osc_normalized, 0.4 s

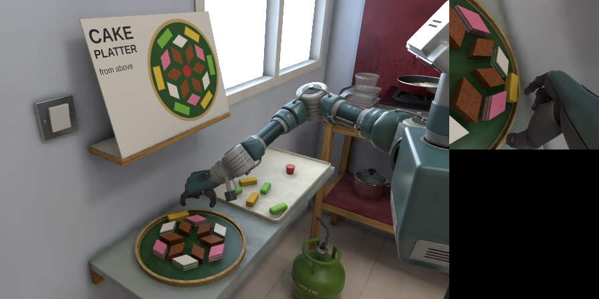R 620 -143 66, 21 -32 -92, 93 37 8, 49, tips 15 3 125, 15 91 125, 6 44 74, -10 40 66, -21 39 60. Base. Camera 238 673 666, 31 -85 -42, -94 -34 1

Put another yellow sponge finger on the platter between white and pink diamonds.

[-0.134, -0.083, 0.011, 0.095, -0.053, -0.456, -0.02, 0.000, 0.000, 0.000, 0.000, 0.000, 0.000, 0.000, 0.000, 0.000, 0.000, 0.000, 0.000, 0.000, 0.000, 0.000, 0.000, 0.000, 0.000]
